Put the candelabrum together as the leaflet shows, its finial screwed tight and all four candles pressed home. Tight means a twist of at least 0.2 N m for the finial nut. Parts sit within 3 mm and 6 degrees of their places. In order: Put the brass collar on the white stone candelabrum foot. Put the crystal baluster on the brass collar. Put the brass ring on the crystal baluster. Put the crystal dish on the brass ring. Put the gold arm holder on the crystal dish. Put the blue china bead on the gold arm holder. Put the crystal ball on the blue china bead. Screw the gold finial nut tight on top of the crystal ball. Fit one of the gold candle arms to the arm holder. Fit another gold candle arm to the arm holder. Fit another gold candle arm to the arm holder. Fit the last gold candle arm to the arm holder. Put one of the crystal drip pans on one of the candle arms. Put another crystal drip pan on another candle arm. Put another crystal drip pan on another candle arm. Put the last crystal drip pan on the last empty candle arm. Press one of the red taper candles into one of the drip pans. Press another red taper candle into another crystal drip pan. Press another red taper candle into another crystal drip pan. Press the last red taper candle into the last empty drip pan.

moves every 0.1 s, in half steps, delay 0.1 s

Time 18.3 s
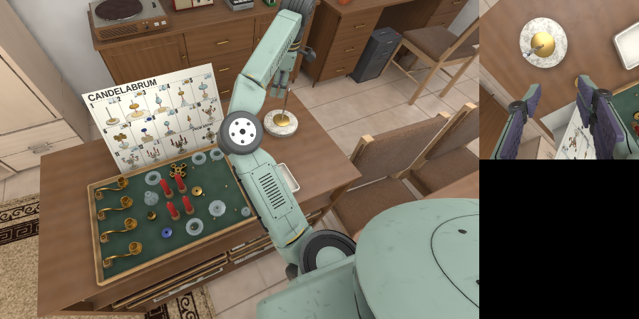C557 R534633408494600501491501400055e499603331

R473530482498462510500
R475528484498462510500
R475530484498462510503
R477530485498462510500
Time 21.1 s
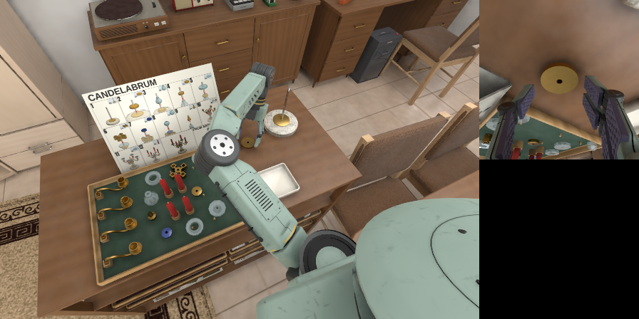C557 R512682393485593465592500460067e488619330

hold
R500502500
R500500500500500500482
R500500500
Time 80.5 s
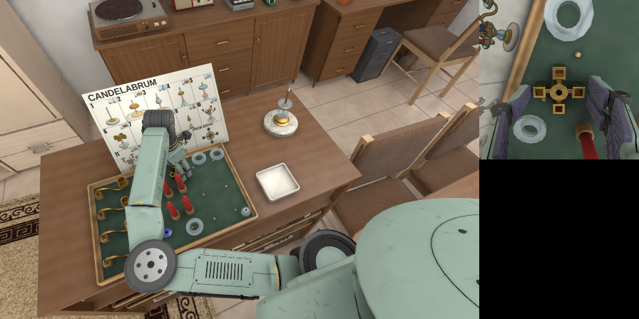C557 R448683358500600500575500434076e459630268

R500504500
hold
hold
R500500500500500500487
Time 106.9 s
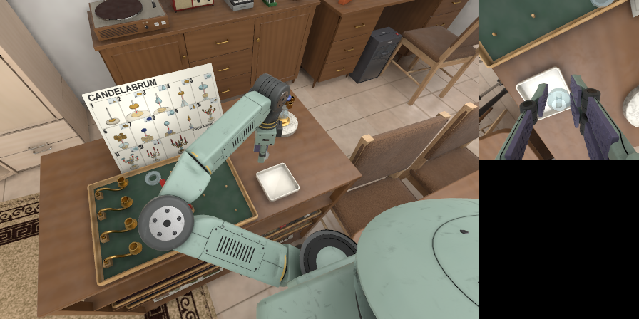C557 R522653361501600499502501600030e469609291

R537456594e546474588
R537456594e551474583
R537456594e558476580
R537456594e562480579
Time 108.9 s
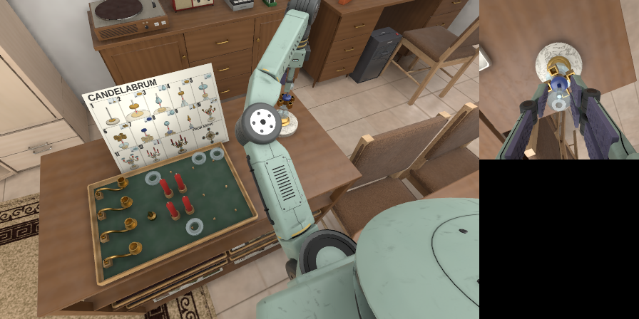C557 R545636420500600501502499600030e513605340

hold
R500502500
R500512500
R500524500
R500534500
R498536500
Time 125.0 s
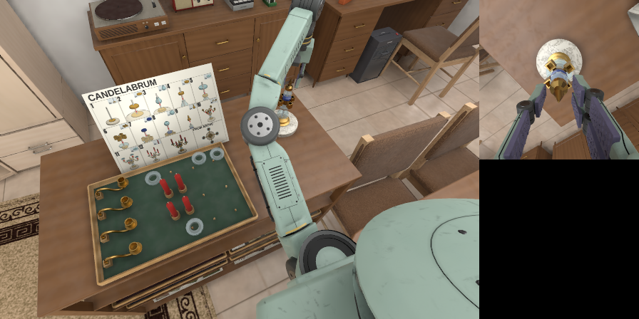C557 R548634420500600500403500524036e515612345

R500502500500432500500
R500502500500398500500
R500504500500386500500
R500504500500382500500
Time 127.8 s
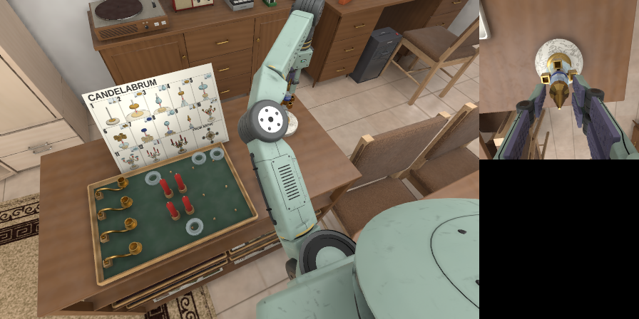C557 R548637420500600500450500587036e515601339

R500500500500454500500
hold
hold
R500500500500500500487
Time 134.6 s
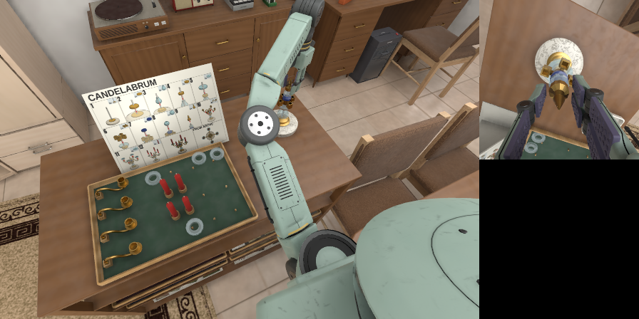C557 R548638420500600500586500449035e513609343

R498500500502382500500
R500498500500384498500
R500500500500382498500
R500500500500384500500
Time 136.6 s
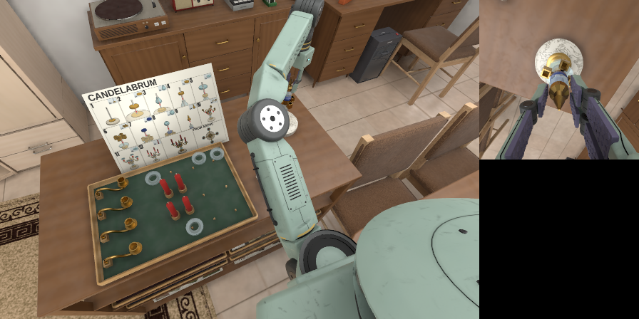C557 R548638420500600500427500569026e515600338

hold
hold
R500500502500524500496
R500500502500568500500
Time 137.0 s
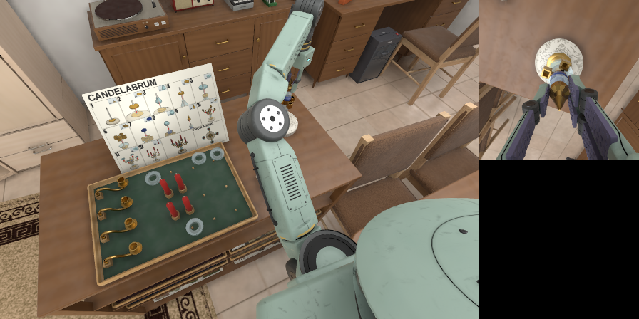C557 R548638420500600500431500573025e515600339

R500500500500604500500
R500500500500618500500
R500500500500618500500
R500500500500616500500
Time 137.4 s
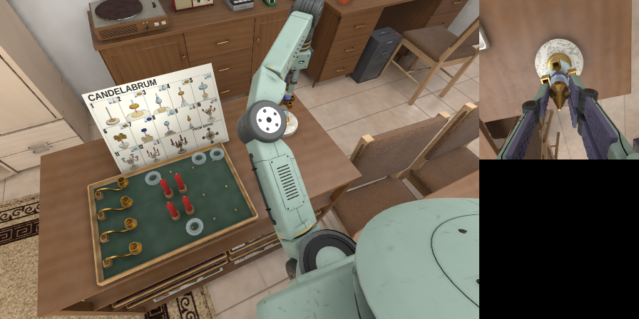C557 R548638420500600500502500600025e514603340

R500500500500618500500
R500500500500618500500
R500500500500616500500
R500500498500618500500
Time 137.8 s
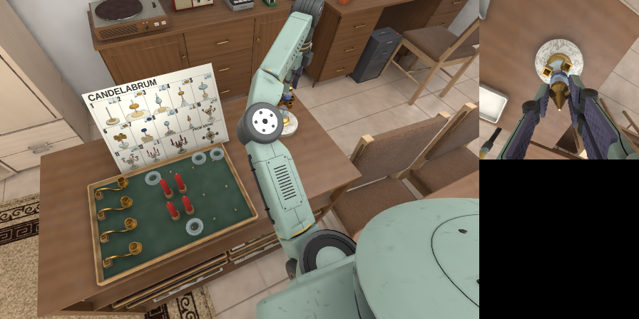C557 R548638420500600500575500566025e513606341

R500500498500618500500
R500500498500618500500
R500500498498618500500
R500500498498616500500
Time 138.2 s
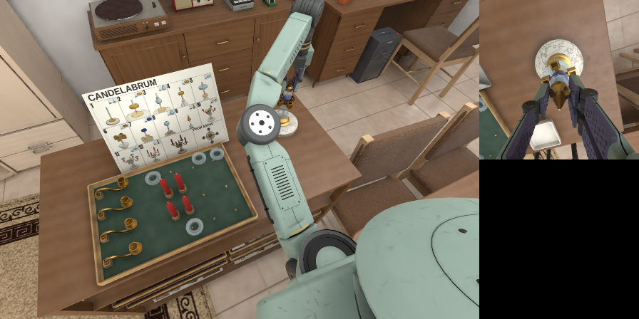C557 R548638420500600501599500489025e513608342

R500500498500618500500
R498500498500618500500
R498500498500618502500
R498500498500618502500
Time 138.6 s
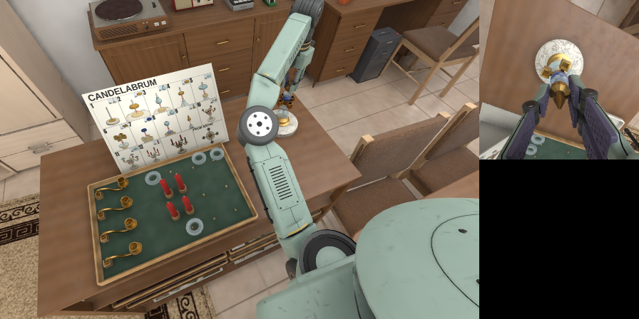C557 R548638420500600501558500418025e513610343

R498500498500616502500
R498500498500616500500
R498500500500616500500
R498500500500620502500
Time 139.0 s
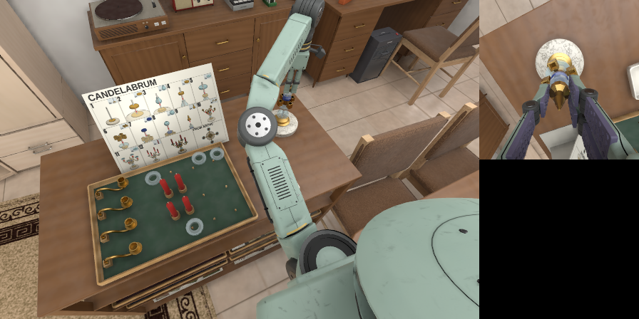C557 R548638420500600501478501402025e513612344

R498500500500616502500
R498500500500616502500
R498500500500616500500
R498500500500620502500
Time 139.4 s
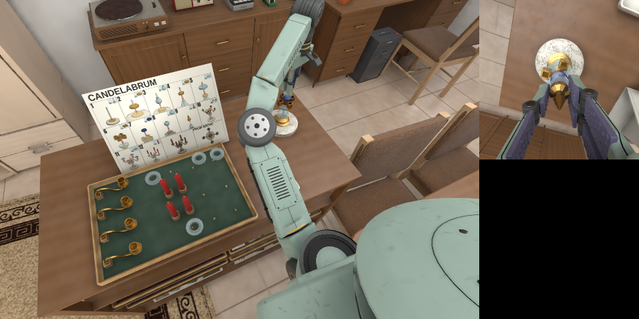C557 R548638420500600500413501451025e512613344

R498500500500616502500
R498500500500618502500
R498500502500590500500
R498500502500550500500
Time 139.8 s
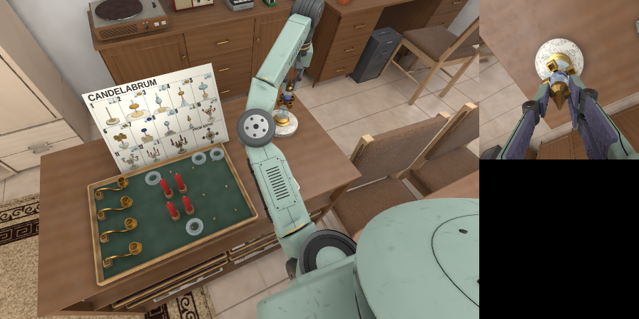C557 R548638420500600500403500526025e513614345

hold
hold
hold
R500500502500498500514
R500500502500498500510
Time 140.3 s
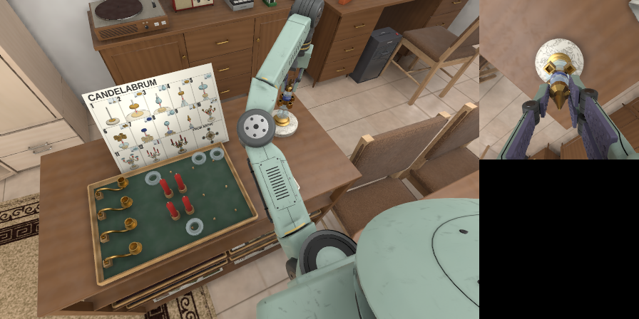C557 R548638420500600500405500532025e513614345

hold
R500500500
hold
hold
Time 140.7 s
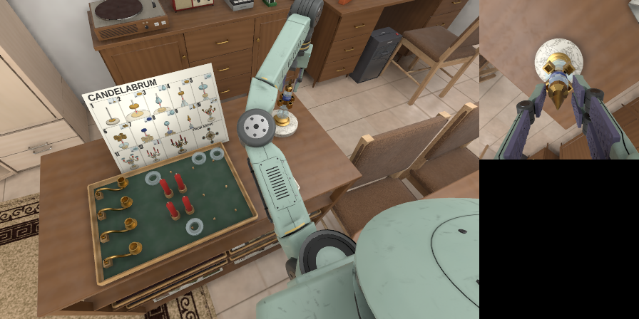C557 R547638420500600500405500531036e513614345

R500500500500476500500
R500500500500432500500
R500500500500398500500
R500500498500386500500
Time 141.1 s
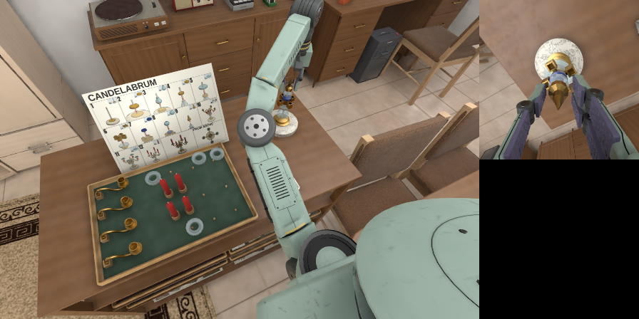C557 R547638420500600500400500491036e513614345

R500500498500382500500
R500498500500382500500
R500500502500382500500
R500500500500382500500e502500500
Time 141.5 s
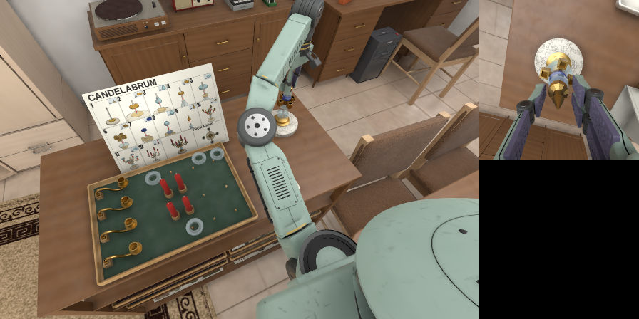C557 R548638420500600500439500420036e513612344

R500500500500380500500
R500500500500384500500
R502500500500384500500
R500500500500384500500
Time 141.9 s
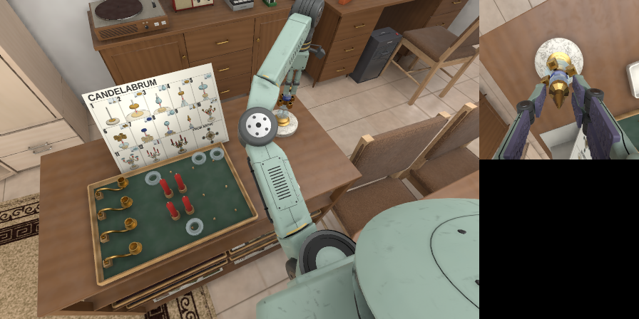C557 R548638420500600500520500402036e513611344

R500500500500384500500
R500500500500384500500
R500500500502382500500
R500500500502384500500
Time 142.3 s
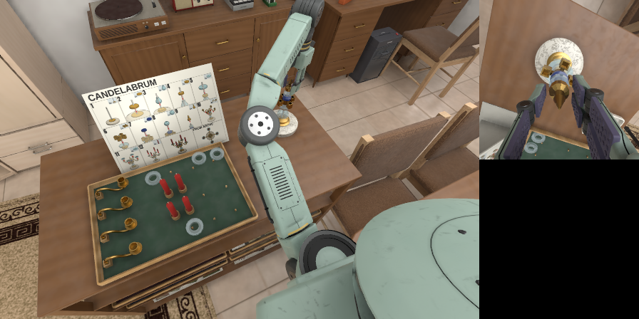C557 R548638420500600500586500448036e513610343

R500500500500382500500
R498500500500384498500
R500500500500382498500
R498500500500384500500
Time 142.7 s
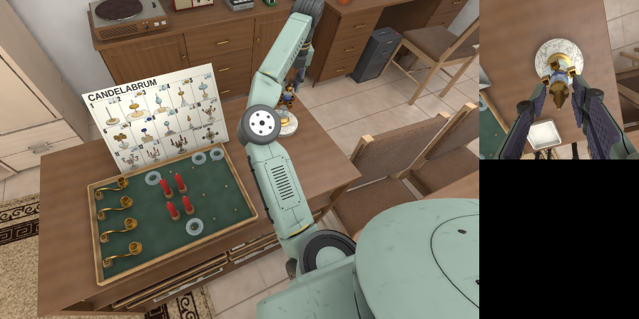C557 R547638420500600500596500529036e513607342

R500498500500384500500
R500498500500384500500
R500500500500382500500
R500500500500384500500
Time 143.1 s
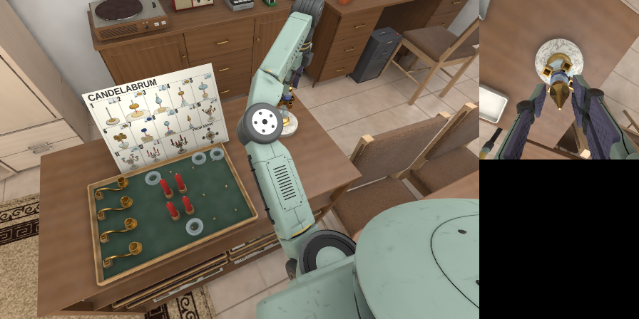C557 R547638420500600500542500591036e514605341

R502500500500384500500
R500500500500384500500
R500500500500384500500
R500498500500382500500
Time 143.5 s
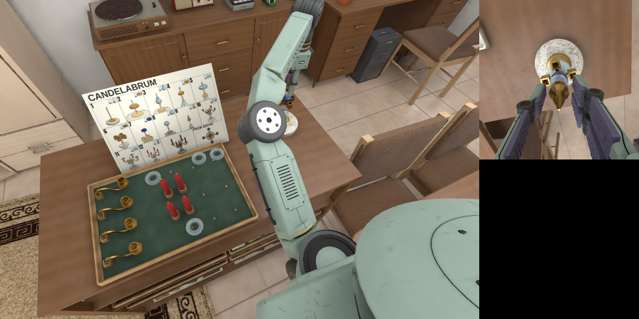C557 R548638420500600500461500592036e515602340

R500500500500408500500
R500500500500454500500
hold
hold
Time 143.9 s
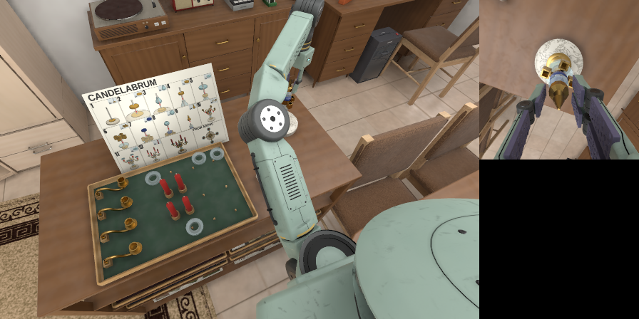C557 R548638420500600500427500568036e516601339

R500500500500500500487
hold
hold
hold
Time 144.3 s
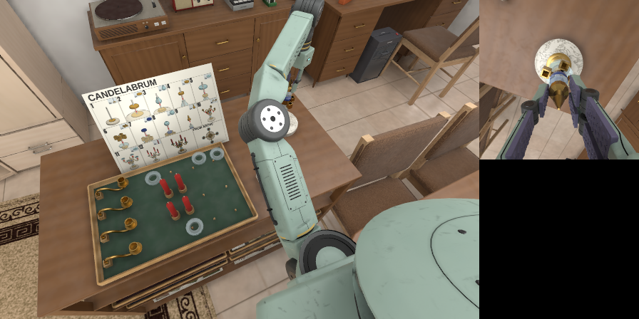C557 R548638420500600500427500568026e516601339

hold
hold
R500500500500526500496
R500500500500570500500
R500500500500604500500
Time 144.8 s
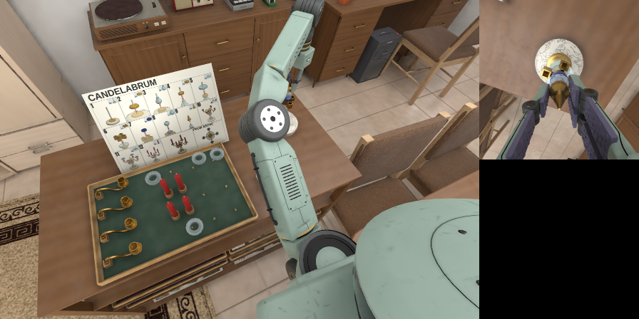C557 R548638420500600500436500577025e515601339

R500500500500614500500
R500500500500618500500
R500500500500618500500
R500500500500620500500
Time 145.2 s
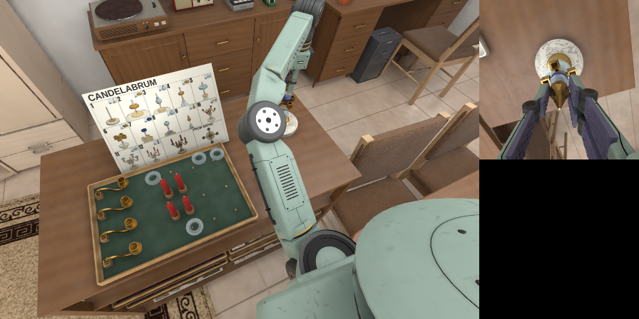C557 R548638420499600500512500599025e514604340

R500500500500616500500
R500500500500616500500
R500500500500616500500
R500500500498618500500
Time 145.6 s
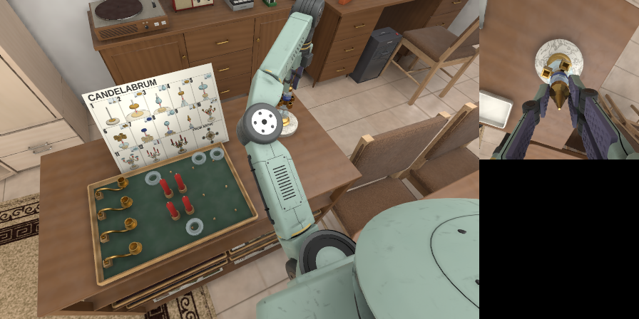C557 R548638420500600501582500557025e513607341

R500500500498616500500
R500500498500618500500
R500500498500618500500
R500500498500616500500
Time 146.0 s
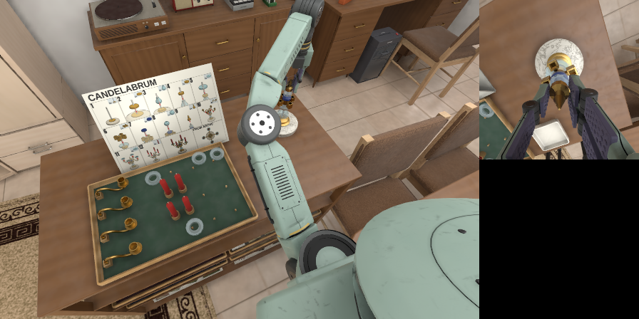C557 R548638420500600501597500477025e513609343

R500500498500616500500
R498500498500618500500
R498500498500616502500
R498500498500618502500
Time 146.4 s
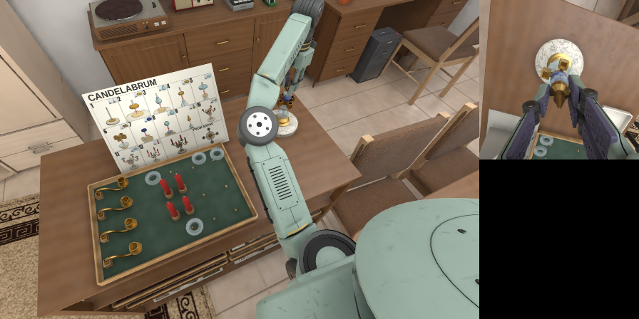C557 R548638420500600501550500413025e513611343

R498502500500620502500
R498502500500618500500
R498502500500618500500
R498500500500616502500
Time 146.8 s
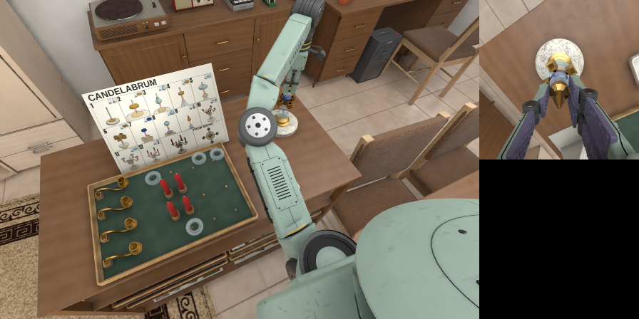C557 R548638420500600501468501405025e513612344

R498500500500616502500
R498500500500614502500
R498500500500618502500
R498500500500620502500
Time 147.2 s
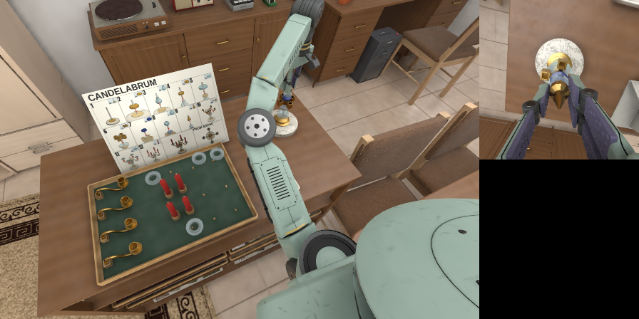C557 R548638420500600500408500460025e513614345

R498500500500616502500
R498500500500592502500
R498500500500548500500
hold
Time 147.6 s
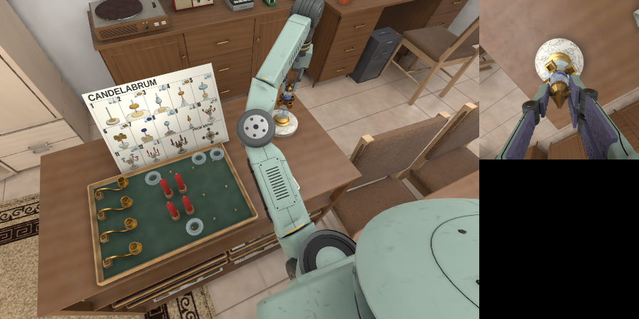C557 R548638420500600500405500530025e513614345

hold
R500500500500500500515
R500500500500500500510
hold
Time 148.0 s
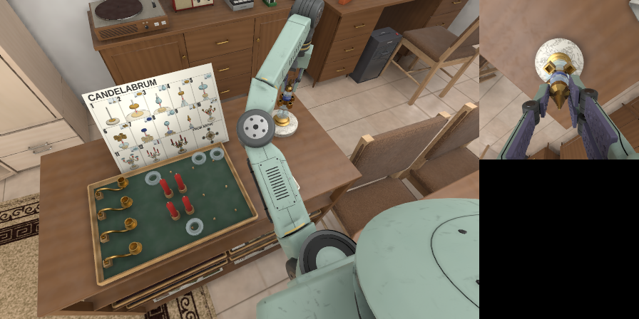C557 R548638420500600500405500532029e513614345

hold
R500500500500492500500
R500500500500456500500
R500500500500416500500
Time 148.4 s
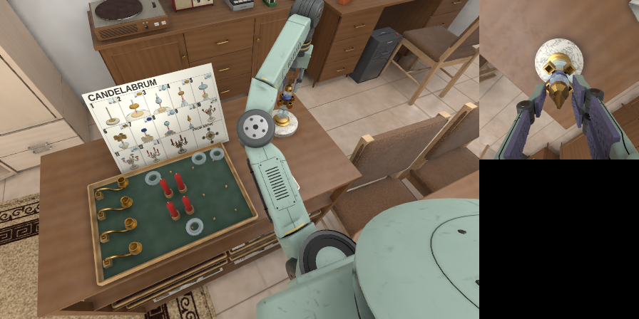C557 R548638420500600500404500527035e512614345

R500500500500394500500
R500500500500390500500
R500500500500390500500
R500500500500392500500
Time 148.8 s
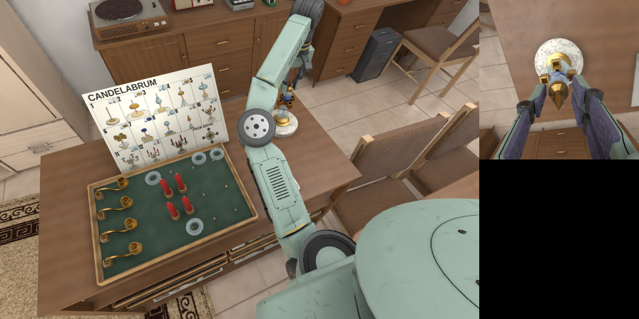C557 R548638420500600500410500456035e513613344

R500500500500390500500
R500500500500390498500e498500502
R500500500500390498500
R500500500500390500500
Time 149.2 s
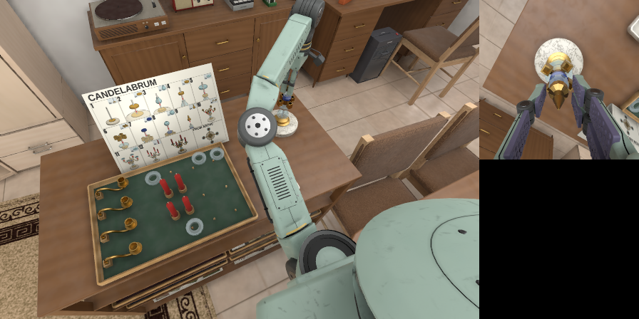C557 R548638420500600500467500406035e512612344

R500500500500388500500
R500500500500392500500
R498500500500392500500
R500500500500392500500
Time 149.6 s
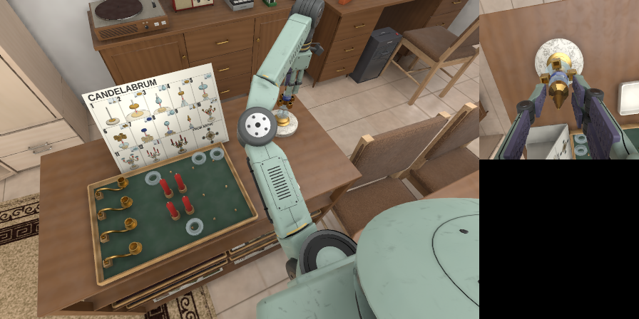C557 R548638420500600500544500410035e513611343

R500500500500390500500
R500500502500388500500
R500500500500392498500
R500500500500390500500
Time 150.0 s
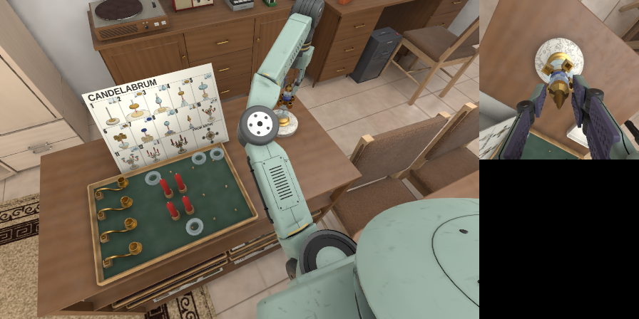C557 R548638420500600500595500468035e513609343

R498500500500390500500
R500498500500388500500
R500500500500390500500
R500500500500392500500
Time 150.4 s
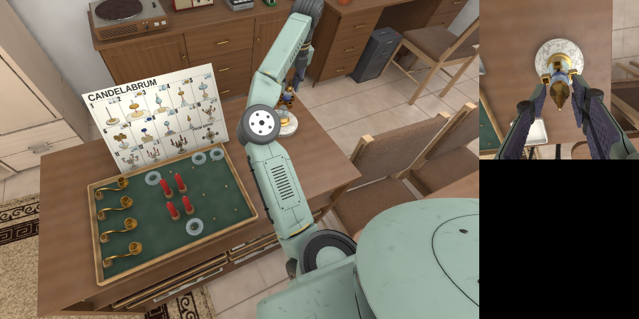C557 R548638420500600500590500544035e513607342

R500500500500392500500
R500500500500398500500
R500500500500434500500
hold
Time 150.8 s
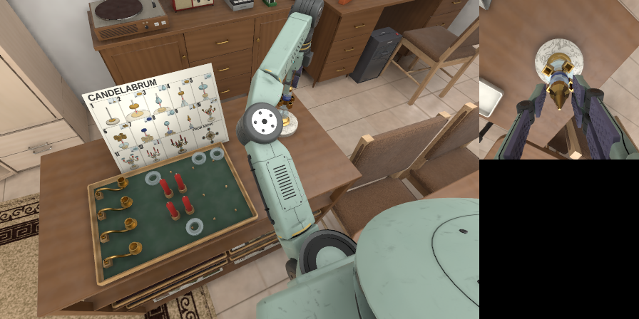C557 R547638420500600500538500593035e514605341

R500500500500496500500
R500500500500500500487
hold
hold
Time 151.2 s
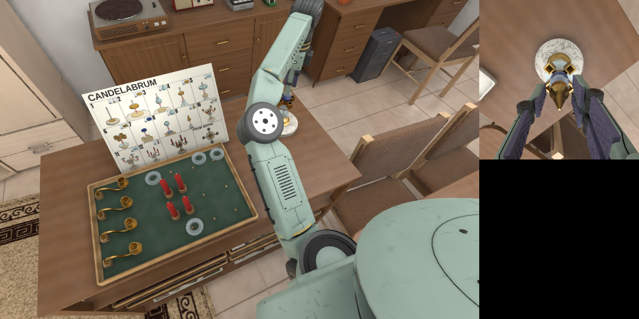C557 R548638420500600500533500594034e514605341

hold
hold
hold
R500500500500508500496
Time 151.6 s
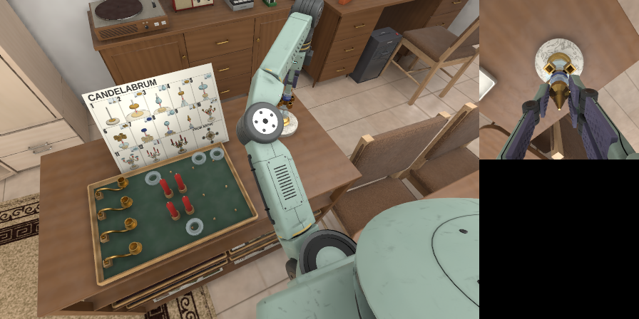C557 R548638420500600500533500594026e514605341

R500500500500544500500
R500500500500584500500
R500500500500604500500
R500500500500608500500
